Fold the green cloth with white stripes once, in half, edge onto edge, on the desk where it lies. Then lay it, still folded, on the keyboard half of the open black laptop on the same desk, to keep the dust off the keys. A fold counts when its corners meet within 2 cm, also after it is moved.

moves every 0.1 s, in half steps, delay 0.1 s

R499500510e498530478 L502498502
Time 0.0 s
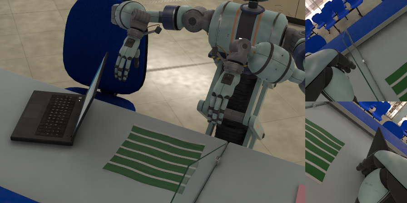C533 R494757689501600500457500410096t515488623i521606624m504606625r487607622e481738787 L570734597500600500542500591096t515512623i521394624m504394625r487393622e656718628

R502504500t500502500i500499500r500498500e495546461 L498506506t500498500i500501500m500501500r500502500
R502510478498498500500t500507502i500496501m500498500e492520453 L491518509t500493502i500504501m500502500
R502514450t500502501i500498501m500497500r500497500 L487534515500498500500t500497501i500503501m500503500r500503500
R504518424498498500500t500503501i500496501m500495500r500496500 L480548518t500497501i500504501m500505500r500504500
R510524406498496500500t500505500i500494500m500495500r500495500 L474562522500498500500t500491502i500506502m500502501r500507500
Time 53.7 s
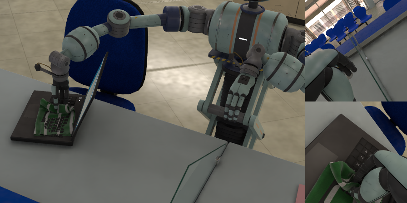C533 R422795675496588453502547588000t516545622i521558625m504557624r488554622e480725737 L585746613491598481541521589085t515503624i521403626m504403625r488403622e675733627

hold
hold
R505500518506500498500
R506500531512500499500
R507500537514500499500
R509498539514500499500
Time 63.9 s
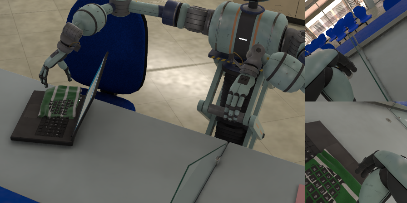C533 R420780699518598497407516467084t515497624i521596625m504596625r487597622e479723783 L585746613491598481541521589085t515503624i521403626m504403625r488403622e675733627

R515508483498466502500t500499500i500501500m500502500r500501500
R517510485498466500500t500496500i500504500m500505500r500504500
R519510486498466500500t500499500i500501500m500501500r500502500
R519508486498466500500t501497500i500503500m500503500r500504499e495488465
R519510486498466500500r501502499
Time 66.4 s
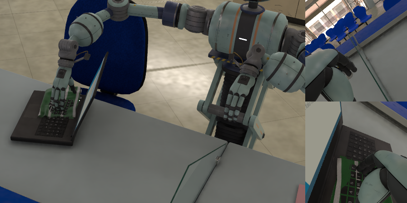C533 R432793688514599508465512407096t515488623i522605624m504606625r487607621e478724776 L585746613491598481541521589085t515503624i521403626m504403625r488403622e675733627

R502500502
R502502502
hold
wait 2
R504498502
R504500502
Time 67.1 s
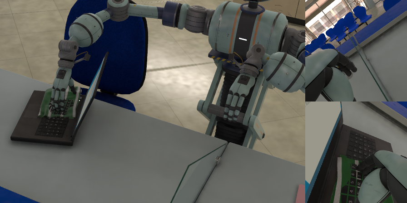C533 R432794688514599508465512407096t515488623i522605624m504606625r487607621e478725776 L585746613491598481541521589085t515503624i521403626m504403625r488403622e675733627

R504502504
hold
R502500504
hold
hold
R504500502
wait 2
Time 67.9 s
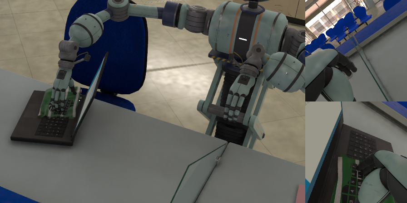C533 R432795688514599507465512407096t515488623i522605624m504607625r487607621e478725776 L585746613491598481541521589085t515503624i521403626m504403625r488403622e675733627

Rm501500500
R502500502
R502500498
R501500492
R501500486
R501500482
R502500480
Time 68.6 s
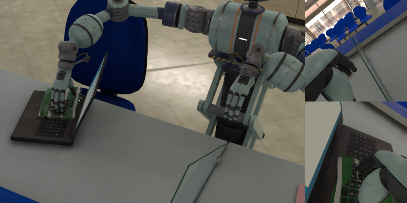C533 R432795686514599507465512407096t515488623i522605624m504606625r487607621e477725774 L585746613491598481541521589085t515503624i521403626m504403625r488403622e675733627

R502500478
R500500476
R500502476m499501501
R502502476
R500502478
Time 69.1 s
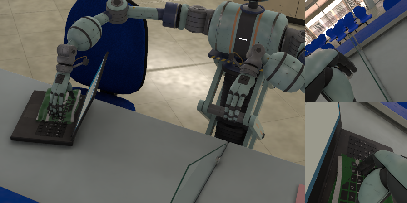C533 R431795679514599507465512407096t515488623i522605624m504605625r487607621e477724767 L585746613491598481541521589085t515503624i521403626m504403625r488403622e675733627

R500502478m500502500
R501502482
R503502486
R502502494502500498500
hold
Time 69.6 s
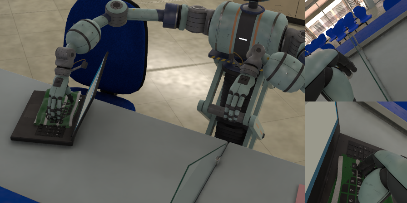C533 R431795673514599507465511407096t515488623i522605624m504606626r487607621e477724761 L585746613491598481541521589085t515503624i521403626m504403625r488403622e675733627

hold
R502502502
R502500498
R502500494m500502499
R501500488
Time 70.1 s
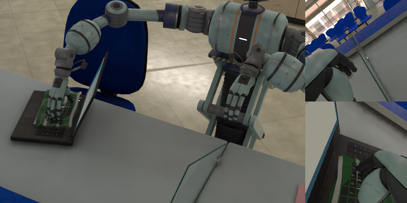C533 R431795672514599507465512407096t515488623i522605624m504606626r487607621e477724759 L585746613491598481541521589085t515503624i521403626m504403625r488403622e675733627

R501500482
R502500478m500501500
R500500478
R500500478
R502500478
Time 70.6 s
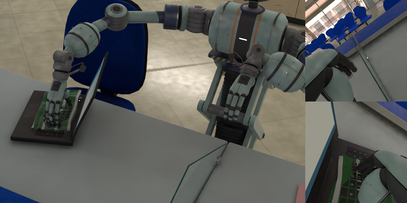C533 R430795665515599507465512407096t515488623i522605624m504607625r487607621e477725753 L585746613491598481541521589085t515503624i521403626m504403625r488403622e675733627

R502500478m500500501
R502500476
R504500478
R504502480
R503502484
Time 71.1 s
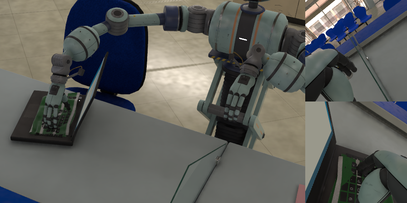C533 R430795658515599507465512407096t515488623i522605624m504606625r487607621e478726745 L585746613491598481541521589085t515503624i521403626m504403625r488403622e675733627

R503500486
R503500490
R504502494
hold
hold
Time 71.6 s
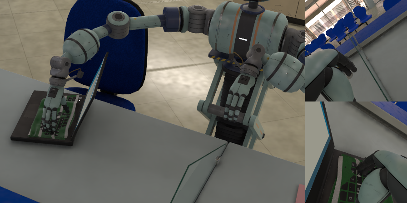C533 R429795654514599507465512407096t515488623i522605624m504606626r487607621e479727739 L585746613491598481541521589085t515503624i521403626m504403625r488403622e675733627

hold
R505482508
R505464512m501502500
R503452516m501500500
R502448522m500499500
